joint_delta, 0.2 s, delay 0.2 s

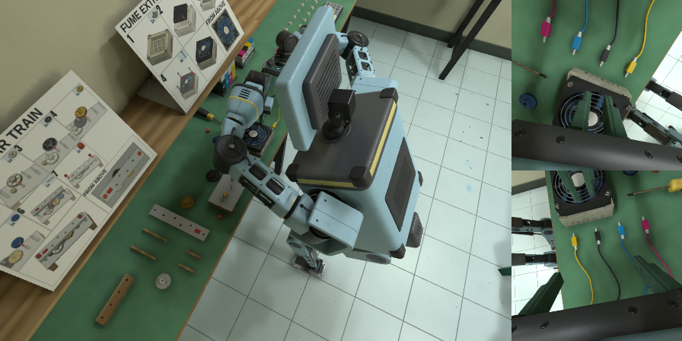R joints 109 70 -61 116 112 -83 -44, 451 -264 905, 1 50 -86, 100 0 1, 110. L joints 137 -5 -92 81 103 -89 6, 453 -114 894, 1 0 -100, -99 -17 0, 19. Torso joints 293. Base. Camera 119 595 1892, 21 -43 -88, -90 -43 0

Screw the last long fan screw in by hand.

R496500498500498503498500 L528504475557532536999500 T502 B500500500
